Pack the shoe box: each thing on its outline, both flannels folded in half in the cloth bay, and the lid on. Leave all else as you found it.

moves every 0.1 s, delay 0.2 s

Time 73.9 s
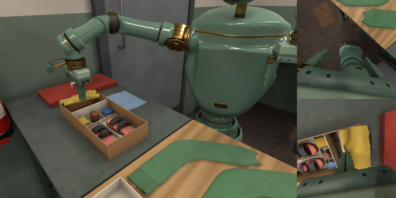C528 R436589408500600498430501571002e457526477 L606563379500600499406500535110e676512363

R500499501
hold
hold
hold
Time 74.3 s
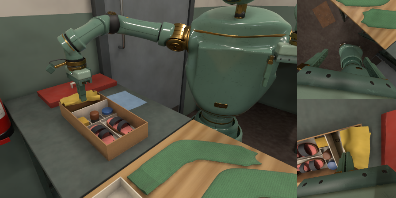C528 R436589407500600498430501571002e457526477 L606563379500600499406500535110e676512363

hold
hold
hold
hold
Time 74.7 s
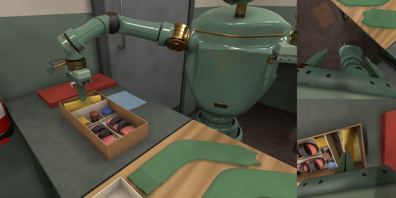C528 R436589407500600498430501571002e457526477 L606563379500600499406500535110e676512363

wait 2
R501501499
R503503498
R505506496
R506507495e499503496
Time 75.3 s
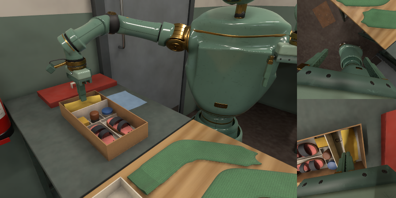C528 R436589407500600498430501571002e457526476 L606563379500600499406500535110e676512363

R506508495
R506509495
R505509495
R505510496
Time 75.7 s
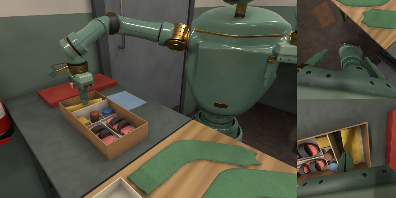C528 R439593405500600498430501571002e457526474 L606563379500600499406500535110e676512363

R504510496
R503511498
R502510499
R501509500
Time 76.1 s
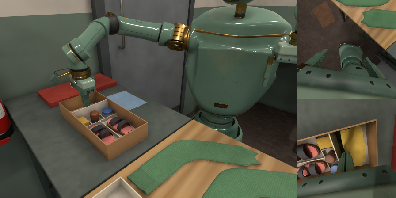C528 R441598403500600499430501571002e457527472 L606563379500600499406500535110e676512363

R500506500
R499503500
R500501500
hold
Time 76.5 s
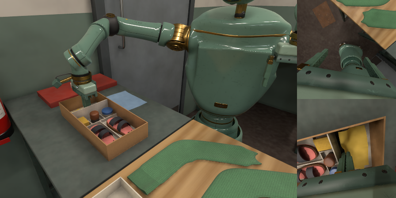C528 R441601403500600498430501571002e457527471 L606563379500600499406500535110e676512363

hold
hold
R499496502
R499491503
R498483504
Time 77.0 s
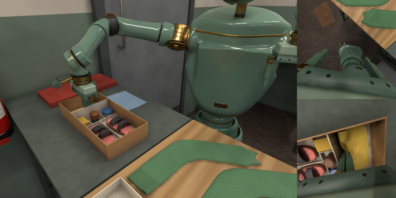C528 R441601403500600498430501571002e457527471 L606563379500600499406500535110e676512363

R496476505
R493470507
R492466509
R490466512e501497509
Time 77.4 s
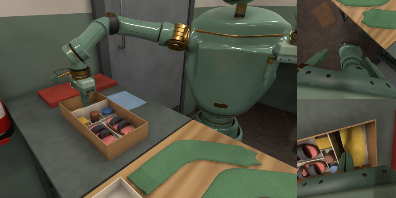C528 R439593404500600498430501571002e457526475 L606563379500600499406500535110e676512363

R488468514e501499510
R486469515e501498508
R485470516
R484472518
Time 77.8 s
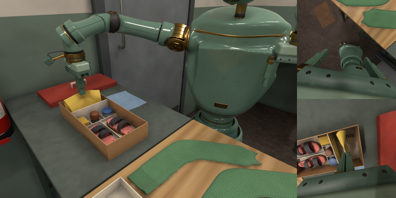C528 R434579409500600498430501571002e457525479 L606563379500600499406500535110e676512363

R482475519
R480483522
R479493524
R480506524
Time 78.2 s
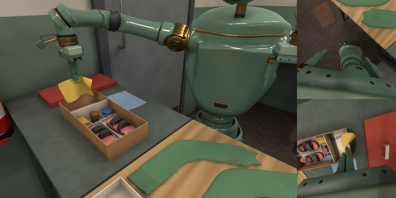C528 R427568417500600498430501571002e458524483 L606563379500600499406500535110e676512363

R482517519
R490525510
R498528502
R502522498
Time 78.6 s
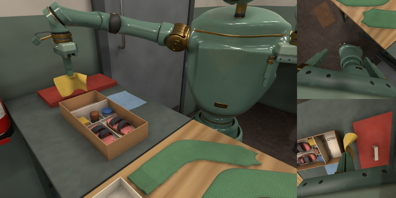C528 R419572425500600498430501571002e458529486 L606563379500600499406500535110e676512363

R502513498
R504507496
R508505494
R509504492
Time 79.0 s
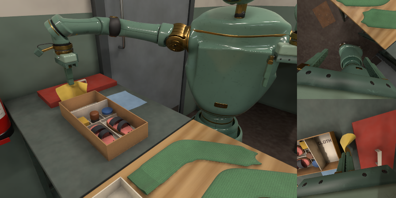C528 R420580425500600498430501571002e457531486 L606563379500600499406500535110e676512363

R509505490
R510505489
R510505489
R510504490
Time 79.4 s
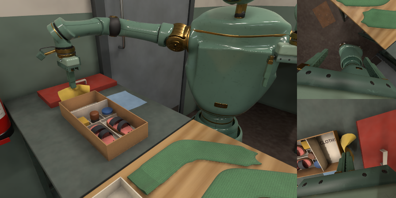C528 R423583421500600499430501571002e457530485 L606563379500600499406500535110e676512363

R510505491e499501496
R510507491
R509509492
R508510493
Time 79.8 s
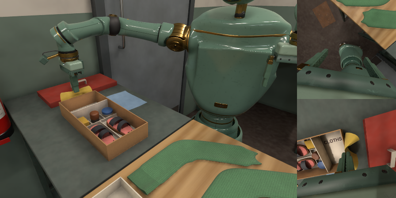C528 R428585417500600499430501571002e457529483 L606563379500600499406500535110e676512363

R508510493
R507511493
R507511493
R506512494
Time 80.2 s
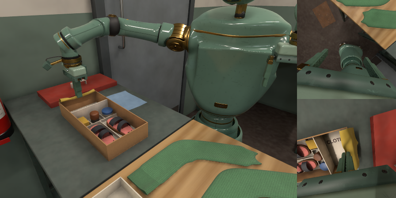C528 R431589413500600499430501571002e457529480 L606563379500600499406500535110e676512363

R505512495
R505512495
R507512494
R508510492
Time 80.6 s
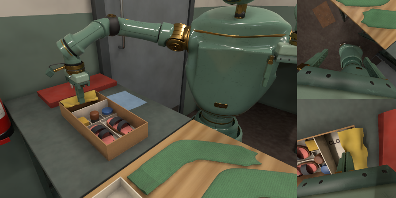C528 R433595411500600499430501571002e457529478 L606563379500600499406500535110e676512363

R509509492
R509507491
R510505491
R510502491
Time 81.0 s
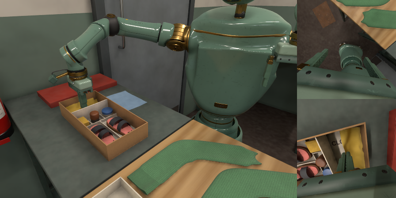C528 R437599407500600499430501571002e457528474 L606563379500600499406500535110e676512363

R509502492
R506501495
R503501497
hold
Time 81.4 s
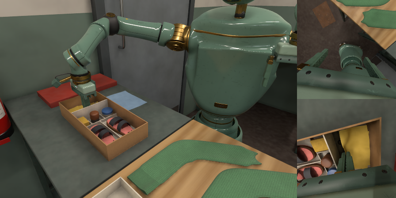C528 R440601404500600499430501571002e457526471 L606563379500600499406500535110e676512363

R501499500
R501499500
hold
hold
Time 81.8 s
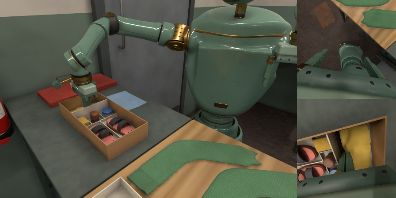C528 R441601403500600498430501571002e457526471 L606563379500600499406500535110e676512363

hold
R498499502
R497499503
hold
R500499501500500500514
R500498501500500500510
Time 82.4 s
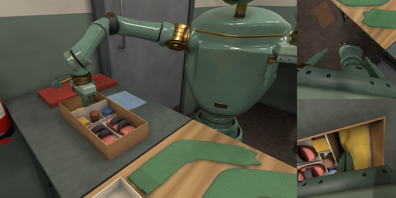C528 R440601403500600498430501571002e457527471 L606563379500600499406500535110e676512363

hold
hold
R501500500
hold
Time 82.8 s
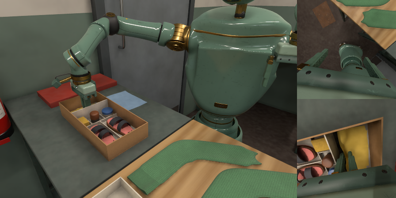C528 R440601404500600498430501571012e457527472 L606563379500600499406500535110e676512363

hold
hold
R500495501
R500489501
R500479501e500499504
